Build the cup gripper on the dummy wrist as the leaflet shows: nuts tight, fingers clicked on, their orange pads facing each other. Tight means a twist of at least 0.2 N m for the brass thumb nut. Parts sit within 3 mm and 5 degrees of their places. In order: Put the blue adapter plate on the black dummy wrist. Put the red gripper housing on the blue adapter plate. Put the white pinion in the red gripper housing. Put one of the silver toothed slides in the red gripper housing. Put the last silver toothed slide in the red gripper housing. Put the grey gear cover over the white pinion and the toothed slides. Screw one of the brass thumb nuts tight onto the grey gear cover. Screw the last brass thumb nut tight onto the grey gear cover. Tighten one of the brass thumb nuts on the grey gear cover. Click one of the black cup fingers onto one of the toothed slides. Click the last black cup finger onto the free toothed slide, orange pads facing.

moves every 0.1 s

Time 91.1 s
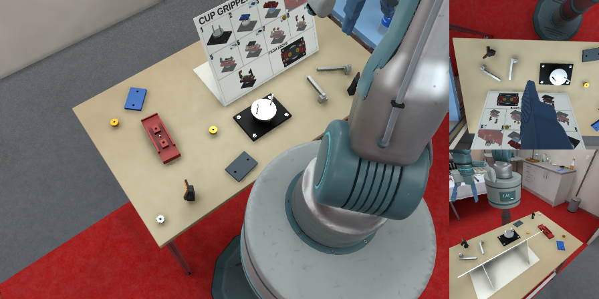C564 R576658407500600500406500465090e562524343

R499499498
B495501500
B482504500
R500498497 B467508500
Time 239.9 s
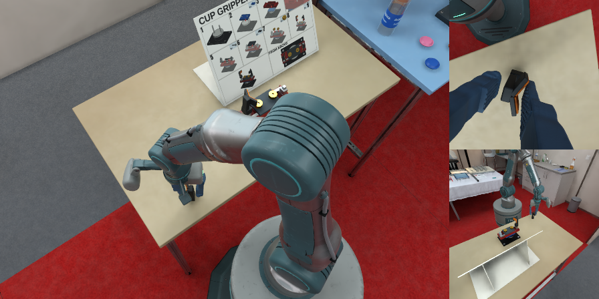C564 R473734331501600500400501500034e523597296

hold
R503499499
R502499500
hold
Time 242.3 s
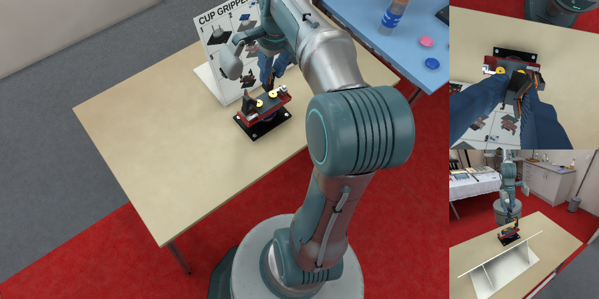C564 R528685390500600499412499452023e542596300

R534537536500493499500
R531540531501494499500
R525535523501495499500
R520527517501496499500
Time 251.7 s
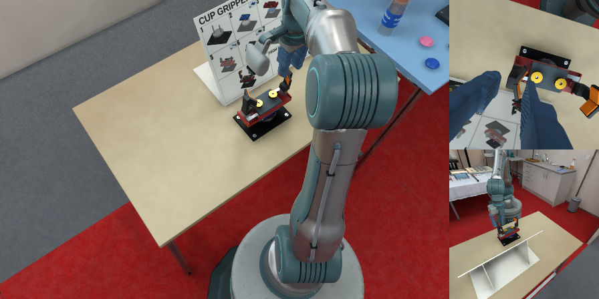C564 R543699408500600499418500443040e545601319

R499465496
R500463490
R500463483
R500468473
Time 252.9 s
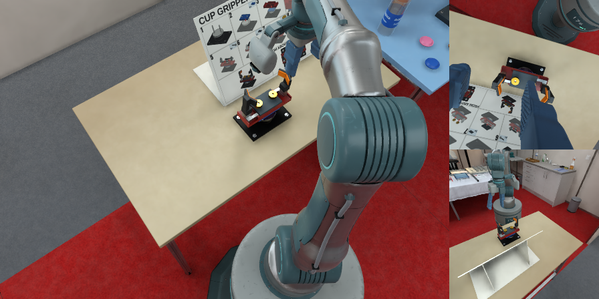C564 R544676390501600499418500443071e545595297

hold
hold
hold
hold
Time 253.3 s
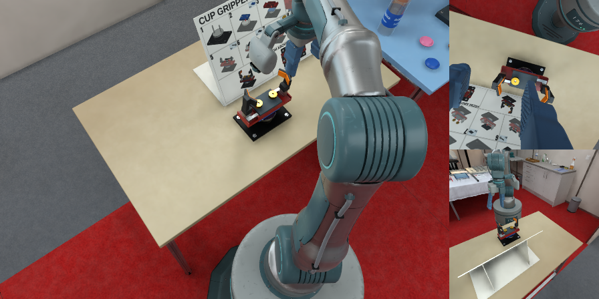C564 R544676390501600499418500443071e545595297

hold
hold
hold
hold
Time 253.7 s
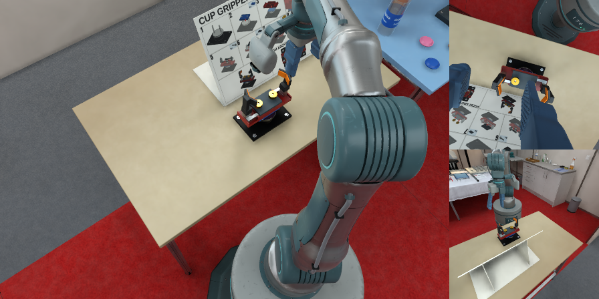C564 R544676390501600499418500443071e545595297

done
